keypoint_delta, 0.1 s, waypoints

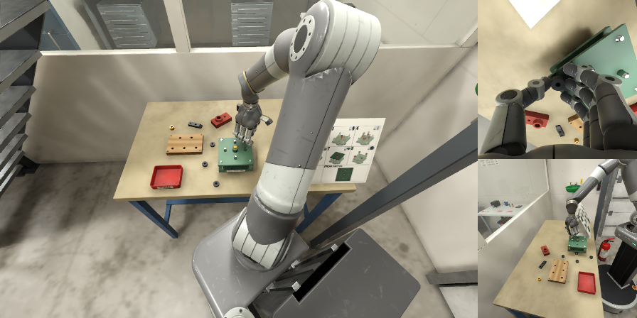R 45 667 600, 0 100 0, -62 0 -79, 23, tips 0 -23 175, 30 19 177, 0 23 178, -30 18 177. Base. Head -36 55. Camera 796, 0 82 57, 100 0 0

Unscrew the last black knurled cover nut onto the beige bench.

R500498500488501490510501510t500506498i500500500m500493498r500500500 B500500500 E502500
